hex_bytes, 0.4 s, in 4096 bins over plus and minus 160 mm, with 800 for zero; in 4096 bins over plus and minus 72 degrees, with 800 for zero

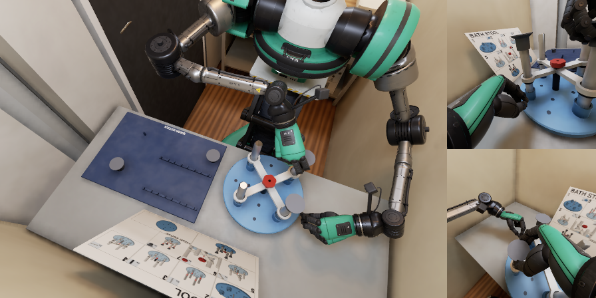R 248 593 268, 50 86 -3, -6 0 -100, 28, tips 13 24 124, 23 68 125, 5 66 125, -10 43 56, -22 42 51. L 276 723 128, -43 83 35, 87 28 41, 0, tips 16 -45 123, 23 -51 125, 6 -48 124, -10 -43 56, -22 -42 51. Base. Camera 804, 2 89 45, 100 -2 0

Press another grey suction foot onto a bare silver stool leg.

7F88097D0800800800A6280F7D18067FF8438057FF849804800800800800800800800800800800800800FFF800800800800800800800800800800800800800800800800800800
